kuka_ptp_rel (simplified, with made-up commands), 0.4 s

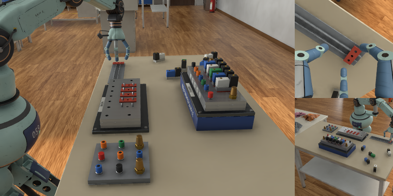R joints -58 61 47 -14 78 -25, 336 531 872, -1 -21 -98, 4 98 -21, 81, tips 0 -48 147, 42 25 147, -42 24 147. Torso joints 255. Base. Camera 381 -812 1294, 7 89 -44, 100 -9 -2

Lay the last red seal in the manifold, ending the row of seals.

PTP_REL {A1 0.32, A2 2.68, A3 -2.08, A4 0.13, A5 -0.56, A6 0.80}
GRIP(81.5)
